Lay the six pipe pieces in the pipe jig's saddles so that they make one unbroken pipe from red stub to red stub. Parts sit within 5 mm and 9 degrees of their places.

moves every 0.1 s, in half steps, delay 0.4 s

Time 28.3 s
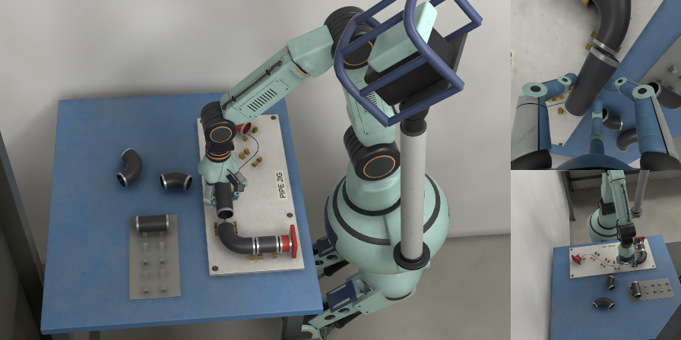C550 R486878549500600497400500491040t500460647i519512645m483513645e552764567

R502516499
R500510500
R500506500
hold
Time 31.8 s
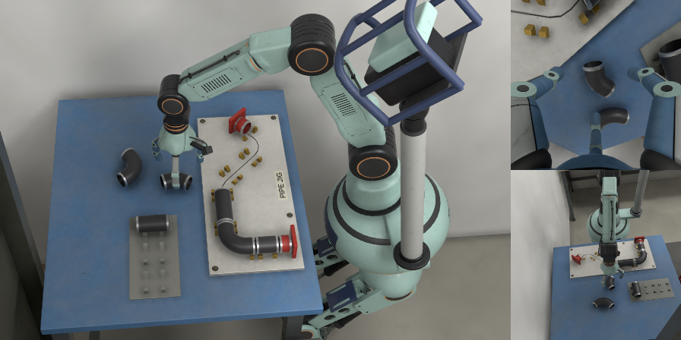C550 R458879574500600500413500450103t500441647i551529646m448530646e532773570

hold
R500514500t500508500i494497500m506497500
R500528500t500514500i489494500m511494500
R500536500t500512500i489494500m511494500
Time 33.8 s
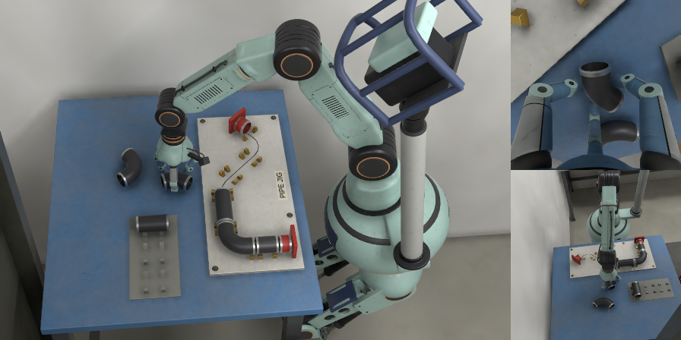C550 R457890575500600500413500450043t500472645i529517647m476511645e526776571

R500490500
R500480500500498500500
R502466499500494500500
R504452500500486500500
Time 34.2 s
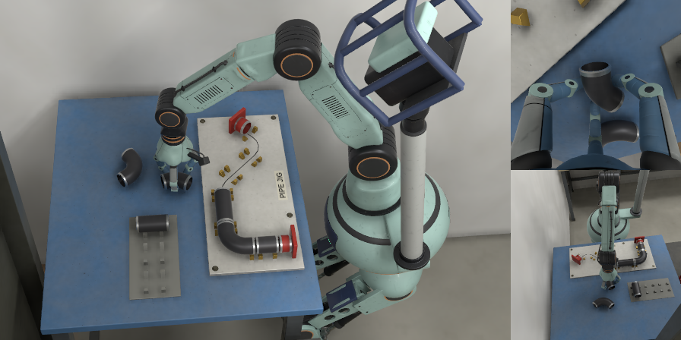C550 R457890575500600500413500450043t500472645i530517647m476512645e527776571

R509450500500470500500
R515458498500456500500t500507498i480489492m513501496
R521466497500452500500
R529470498500452500500
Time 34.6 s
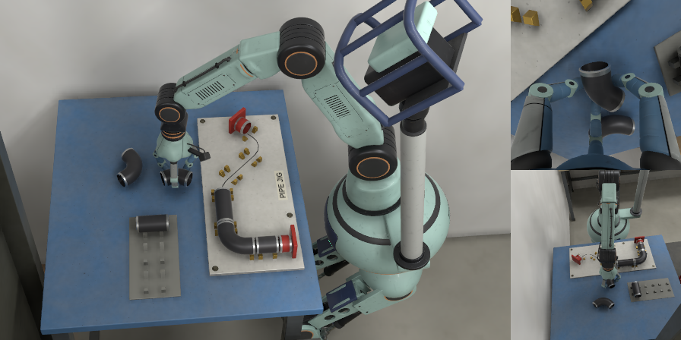C550 R458883575500600500416500446043t500472645i530516647m477513645e530774571

R536478498499450498500
R541482495499448498500
R547488494500442500500t501506498i479490492m513501497
R553494495500438500500
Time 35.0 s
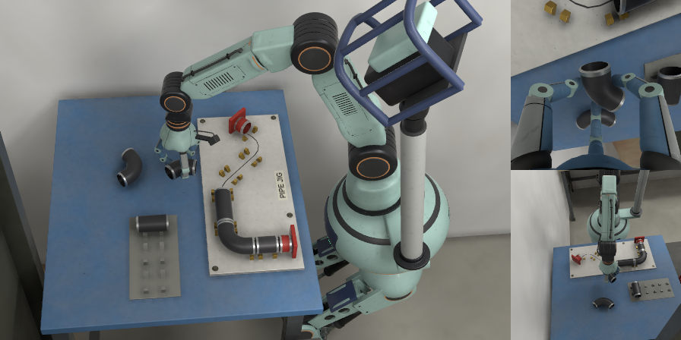C550 R462876575499600500439500420043t500473645i530517647m477514645e537770570

R555498496502436499500
R555500496502436499500
R552502494499444498500
R544506496499458498500
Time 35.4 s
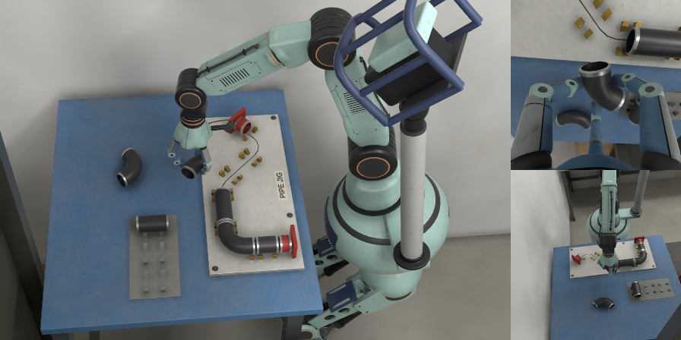C550 R472873574499600500479500402043t500473645i530517647m477514645e547766570

R531508498500476500500
R518506499
R506502499t501505498i478490491
R502500499501500497500
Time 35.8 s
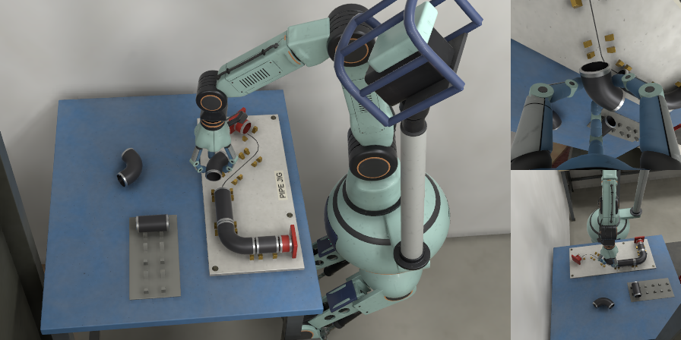C550 R483874573500600500520500402043t500473645i530517647m477514646e555763569

R500500500
hold
R500500500
R500504500496500498500
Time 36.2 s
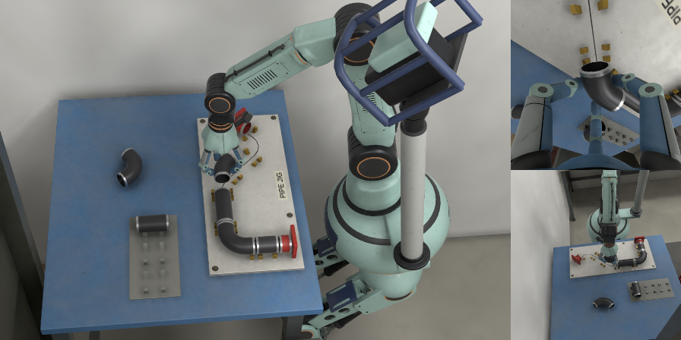C550 R486875572500600500524500403043t500473645i530517647m477514646e557763569

R499512498494500497500
R497522499
R500528500
R502530499
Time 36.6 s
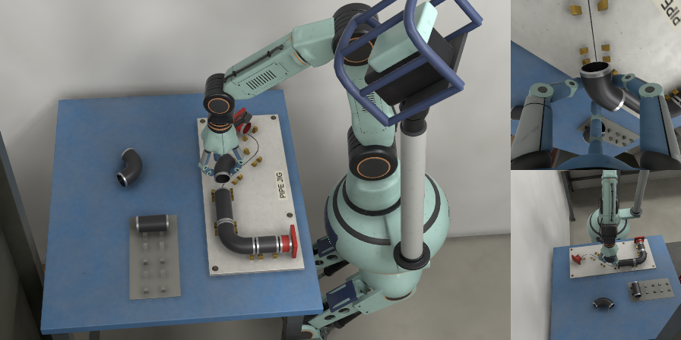C550 R486876572501600499524499403043t500473645i530517647m477514646e556763569

R500530500
R500528500
R501524502
R500516500
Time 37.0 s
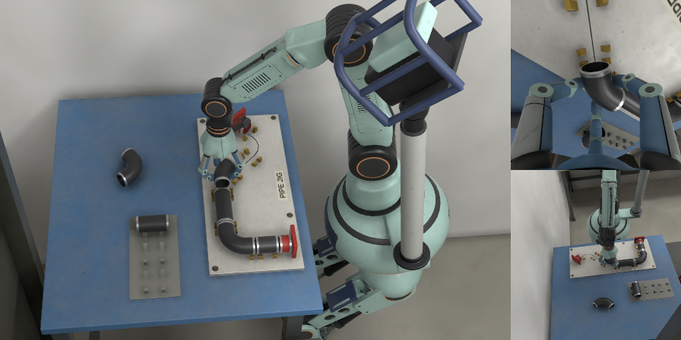C550 R486882572502600497524497403043t500473645i530517647m477514646e551764569

R500510500
R500506500
R500504500
Rt501504499
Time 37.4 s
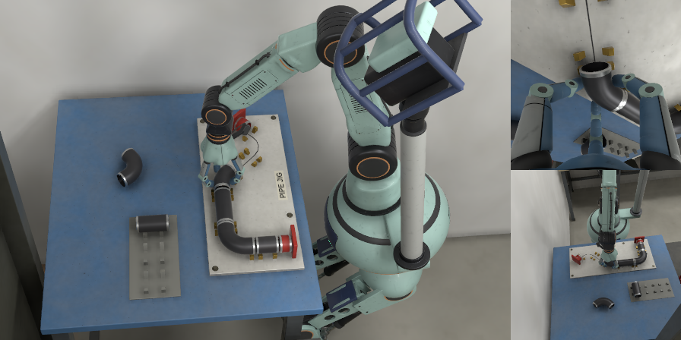C550 R486887572502600497524497403043t500473645i530517647m477514646e548766570

hold
hold
Rt500502499i488495496m507500498
R500498500t500501500i500500501m501500500
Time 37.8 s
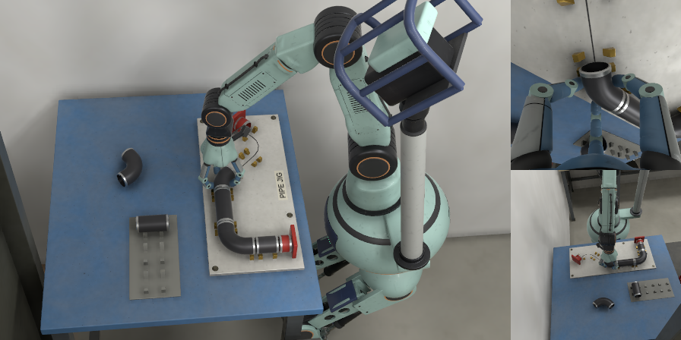C550 R486888572502600497524497403044t500472645i530517647m477514646e547766570

Rt500498500i502501500m498501500
R500498500t500496500i503502500m496503500
Rt500488500i508505499m488507500
Rt500479501i516509499m481512500
Rt500483501i511506500m485509501
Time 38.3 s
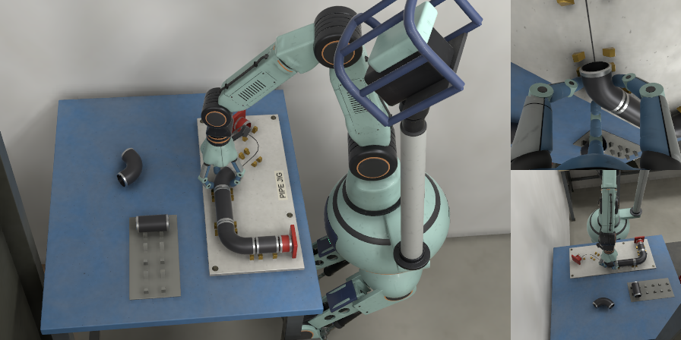C550 R485888572502600497524497403046t500472646i532518647m476514646e547766570

Ri505503500
Ri499500500
R500498500t500494500i503502500m494503500
R500490500t500485500i512507500m486508500
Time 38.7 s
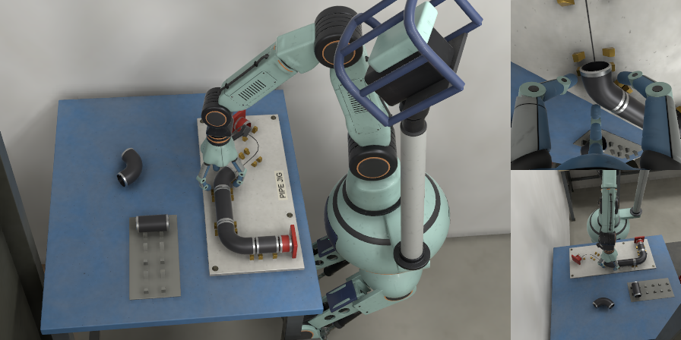C550 R486888572502600497524497403080t500453646i544525647m460523646e547766570

R500482500
R500470500
R498462497
R488464486
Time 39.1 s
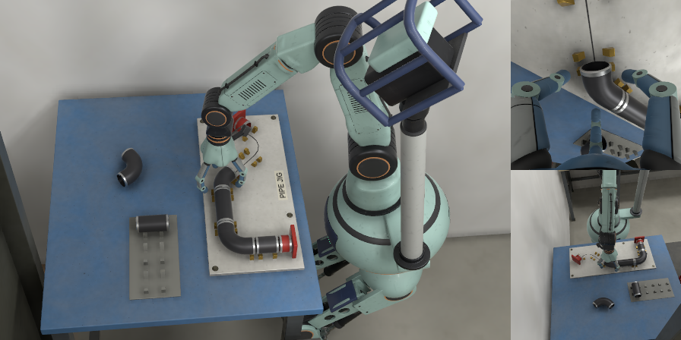C550 R486887572502600497524497403093t500445647i547527647m453527647e548765570

R475470475
R458478462500504500500
R444488446500506500500
R429494432501508502500
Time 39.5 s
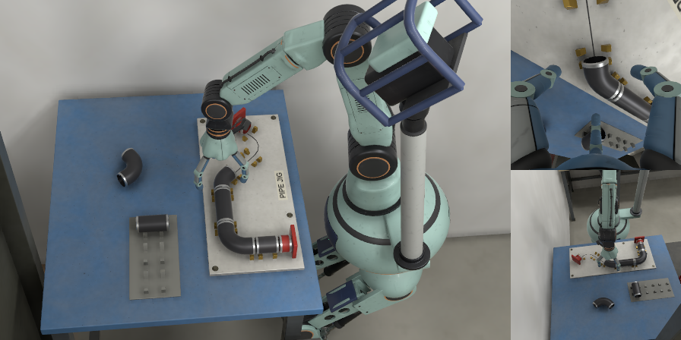C550 R485880571501600498524497403113t500436647i556532647m444532647e552764569

R416498421501508502500
R413502416501508502500
R415502419501508502500
R425504428501508502500
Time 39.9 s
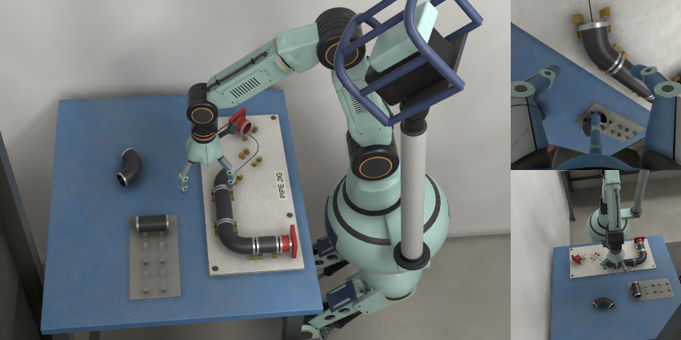C550 R473876560501600498520498402113t500436647i556532647m444532647e545767567

R436506440499508503500
R450510452
R463512463499502503500
R477512476
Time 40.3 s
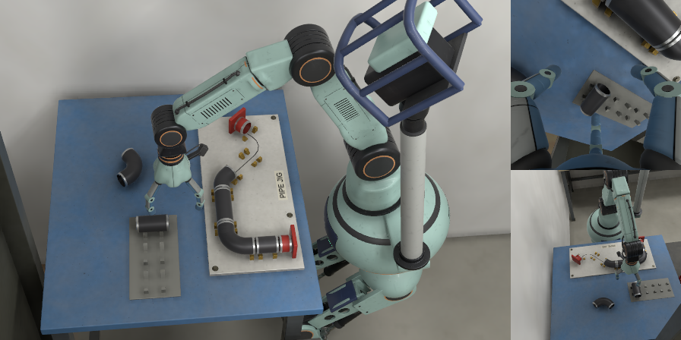C550 R455876543501600500514500401113t500436647i556532647m444533647e529775561

R490512490
R495508498
hold
R500500500
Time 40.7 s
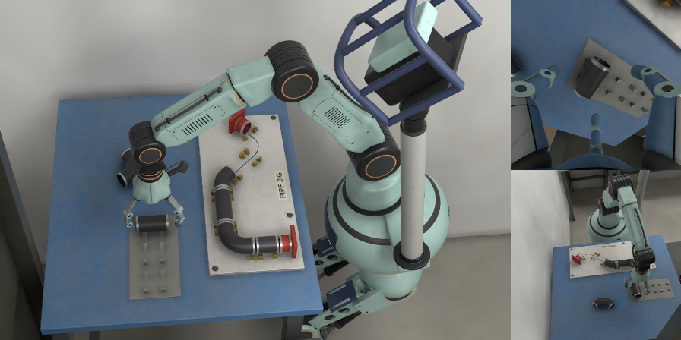C550 R446879535500600500511500401113t500436647i556532647m444533647e522781557

hold
R500502500t500509500i495497500m504497500
R500514500t500515500i490494500m510494500
R500526500t500513500
R500534500t500506500i490494500m510494500
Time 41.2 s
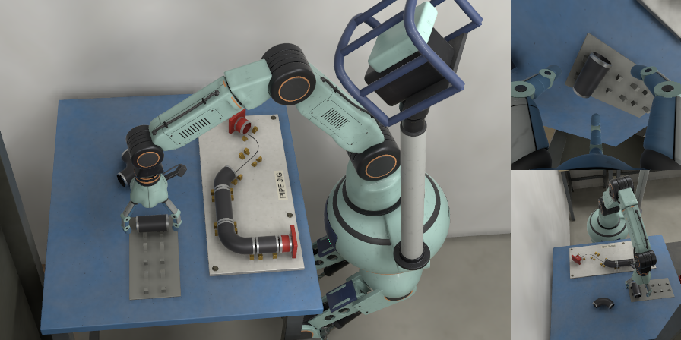C550 R446879534500600500511500401113t500436647i556532647m444533647e521781557

R500536500i490494500m510494500
R500530500t500501500i490494500m510494500
R500518500t500504500i490494500m510494500
R500508500t500511500i489494500m511494500
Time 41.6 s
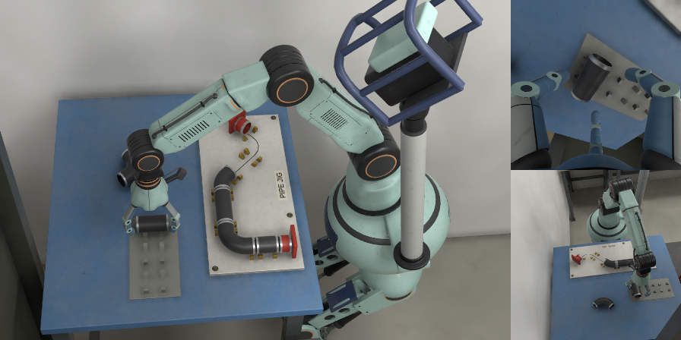C550 R446884534500600500511500401089t500450647i546527647m453527647e520783556

Rt500512500i489494500m511494500
Rt500512500i489494500m511494500
Rt500512500i489494500m511494500
Rt500500499i489493500m505497500
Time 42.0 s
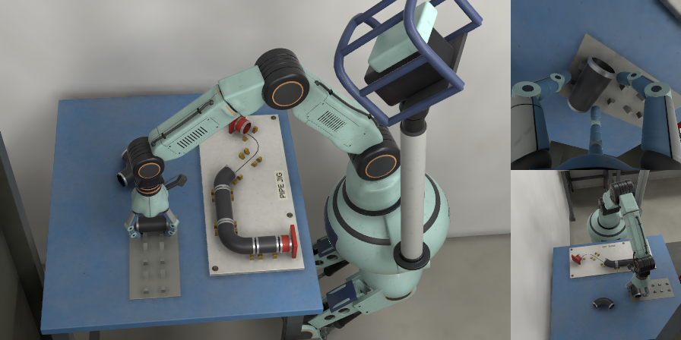C550 R446889534500600500511500401068t500454647i534520647m465520647e518784556

Rt500499499i488492499m499500499
Rt500504499i491494498m503497498
Rt500511498i491494495m510493496
Rt500516497i485491492m516490494
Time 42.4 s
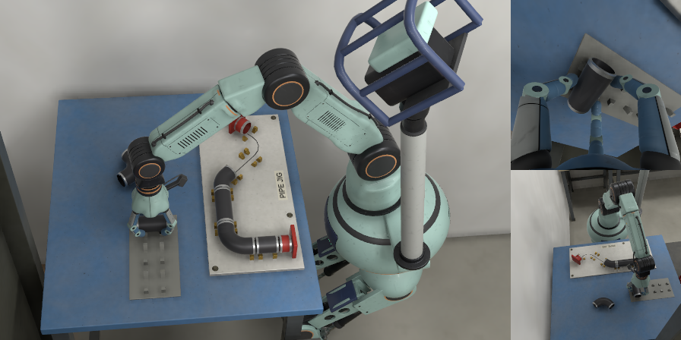C550 R446889534500600500511500401051t500462648i526516648m474516648e518784556

Rt500518495i480487489m518489492
R497502499500502500500m513489494
Rt500517495i482487491m507488496
Rm503488497
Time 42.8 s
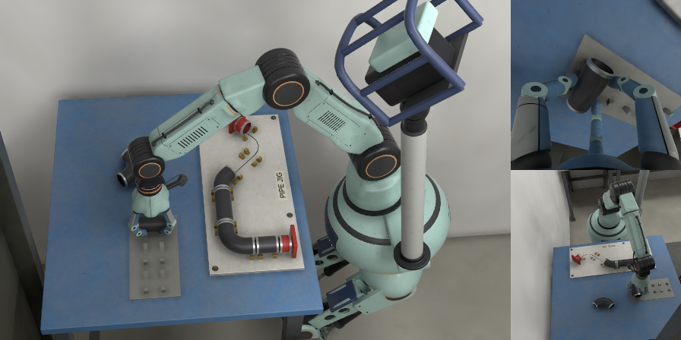C550 R446889534500600500511500401046t500462647i525516648m479515646e518784556

R496498500
R494492501
R494482501i482485490m502487497
R497464502i484486491
R502452503500504500500i491489495m510490494
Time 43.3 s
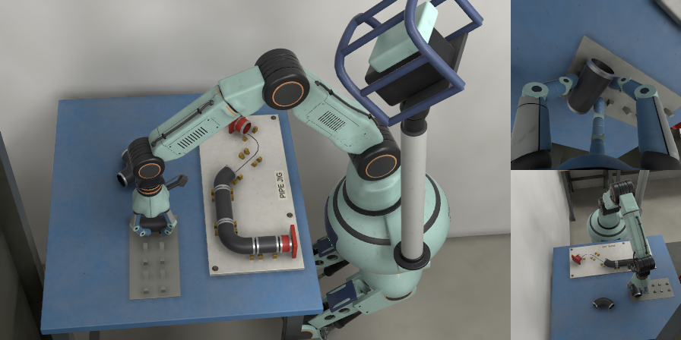C550 R446889534501600500511500401042t500463647i524515647m485515644e518784556

R510448510500514500500i494490496
R521452520500526500500
R530462533500542500500i492490495m507490495
R537472541500556500500
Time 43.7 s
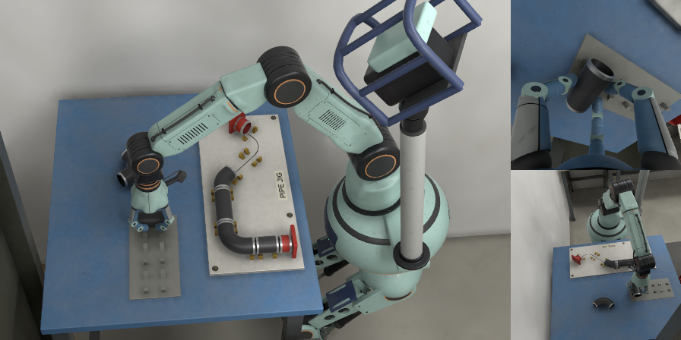C550 R446882535500600500510500400037t500461647i515514644m483513645e520782557

R543482547500562500500
R544490549502564499500
R545494548502564499500
R545498548499564498500
